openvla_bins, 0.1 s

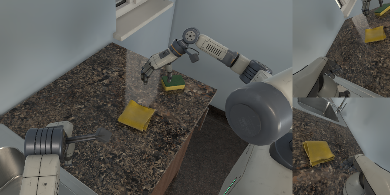R 45 -69 966, -11 70 70, -97 8 -22, 85, tips 15 -4 124, 21 97 125, 4 97 126, -12 97 122, -28 97 106. L -202 144 625, -8 70 71, 26 70 -67, 47, tips 15 -16 124, 21 -78 125, 4 -78 125, -13 -78 122, -28 -80 109. Camera 731, 8 -70 -71

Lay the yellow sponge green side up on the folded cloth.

133 124 132 126 147 147 227 128 128 128 128 128 128 128 128 128 128 128 128 128 128 128 128 128 128 128 128 128 123 128 128 128 128 128 128 128 128 128 128 128 128 128 128 128
